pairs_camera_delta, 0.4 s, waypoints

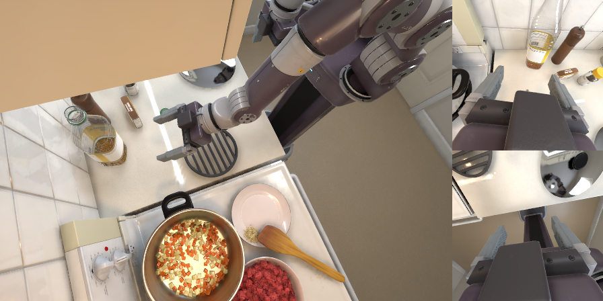R 111 -280 635, -16 33 93, -38 -89 25, 94. L -159 -31 560, -89 30 33, -19 -92 33, 94. Camera 706, 16 -33 -93

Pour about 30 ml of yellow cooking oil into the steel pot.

R: position x=+0 y=+0 z=+0 | L: position x=-25 y=-25 z=+4 rotation rx=+0.0 ry=-6.6 rz=+6.7
